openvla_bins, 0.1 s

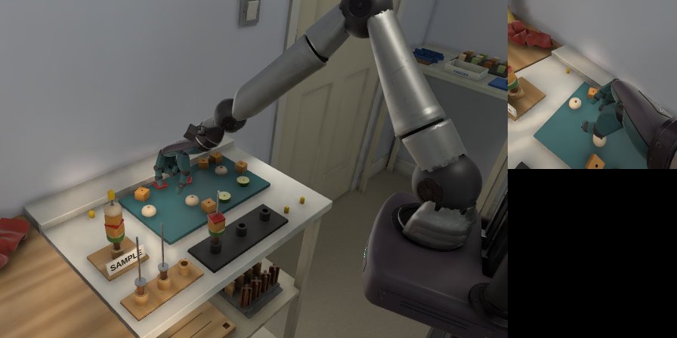R -204 39 1044, -23 93 29, -87 -33 37, 24, tips 15 20 125, 15 74 125, 7 43 74, -10 40 66, -21 39 59. Camera 710, 9 -83 -55

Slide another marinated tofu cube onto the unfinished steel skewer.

114 127 136 128 122 125 63 128 128 128 128 128 128 128 128 128 128 128 128 128 128 128
